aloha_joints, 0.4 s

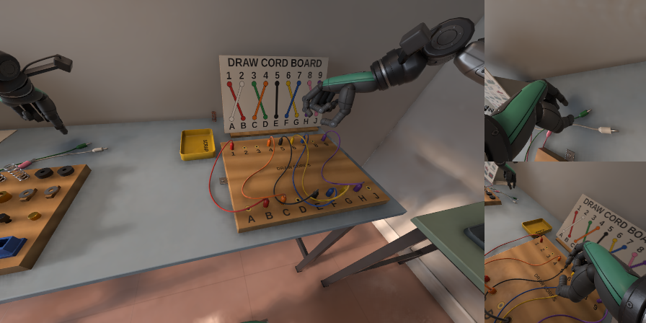R joints 114 80 -80 105 113 -65 2, 535 -277 969, -8 31 -95, 89 45 7, 13, tips 17 27 107, 17 67 108, 6 44 74, -10 40 66, -22 39 59. L joints 102 49 -73 66 53 -77 52, 719 409 883, 1 -1 -100, -81 -59 0, 11, tips 15 -28 124, 15 -66 126, 6 -43 74, -10 -40 66, -22 -39 60. Torso joints 128. Base. Camera 215 -18 1164, 71 -18 -69, -19 -98 6
[1.773, 0.851, -1.270, 1.151, 0.921, -1.346, 0.915, 0.12, 0.015, -0.028, 0.124, 0.015, -0.066, 0.126, 0.006, -0.043, 0.074, -0.010, -0.040, 0.066, -0.022, -0.039, 0.060, 1.984, 1.402, -1.389, 1.829, 1.966, -1.137, 0.043, 0.14, 0.017, 0.027, 0.107, 0.017, 0.067, 0.108, 0.006, 0.044, 0.074, -0.010, 0.040, 0.066, -0.022, 0.039, 0.059, 0.128, 0.000, 0.000, 0.000]

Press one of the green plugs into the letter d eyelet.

[1.759, 0.848, -1.274, 1.149, 0.908, -1.334, 0.927, 0.11, 0.015, -0.028, 0.124, 0.015, -0.065, 0.126, 0.006, -0.043, 0.074, -0.010, -0.040, 0.066, -0.021, -0.039, 0.060, 1.984, 1.402, -1.389, 1.828, 1.967, -1.137, 0.042, 0.14, 0.018, 0.027, 0.107, 0.017, 0.067, 0.108, 0.006, 0.044, 0.074, -0.010, 0.040, 0.066, -0.021, 0.039, 0.059, 0.128, 0.000, 0.000, 0.000]
